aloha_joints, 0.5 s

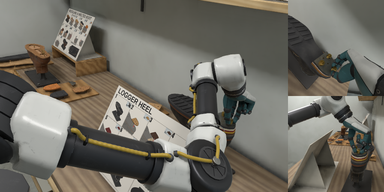R joints 21 61 85 38 -77 34, 463 -638 237, -1 -1 -100, 77 -64 0, 10, tips 15 34 124, 24 60 125, 6 58 125, -10 41 58, -21 40 53. Torso joints 405. Base. Camera -267 -396 658, 90 4 -44, 7 -100 4
[0.358, 1.067, 1.487, 0.666, -1.350, 0.595, 0.10, 0.015, 0.034, 0.124, 0.024, 0.060, 0.125, 0.006, 0.058, 0.125, -0.010, 0.041, 0.058, -0.021, 0.040, 0.053, 0.405, 0.000, 0.000, 0.000]

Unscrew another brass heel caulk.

[0.517, 1.131, 1.217, 1.258, -1.312, -0.438, 0.00, 0.015, 0.044, 0.121, 0.022, 0.053, 0.123, 0.006, 0.053, 0.123, -0.010, 0.043, 0.056, -0.022, 0.042, 0.051, 0.405, 0.000, 0.000, 0.000]
